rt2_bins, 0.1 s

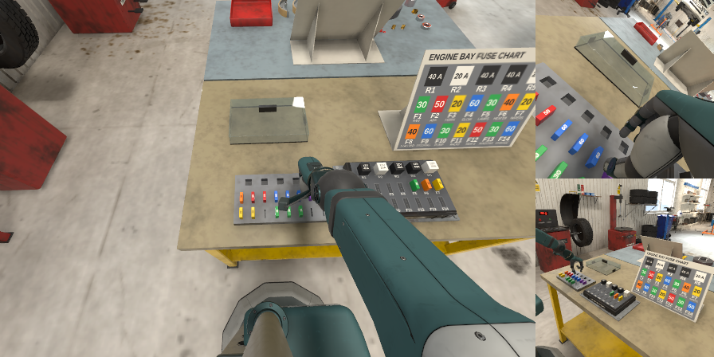R 45 484 99, 0 0 -100, 0 100 0, 20, tips 15 22 124, 15 71 126, 6 43 74. Base. Head 88 62. Camera -58 237 613, 2 47 -88, 100 -4 0

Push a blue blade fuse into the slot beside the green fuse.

0 127 128 117 128 128 129 202 128 128 128 128 128 128 128 128 128 128 128 128 128 128
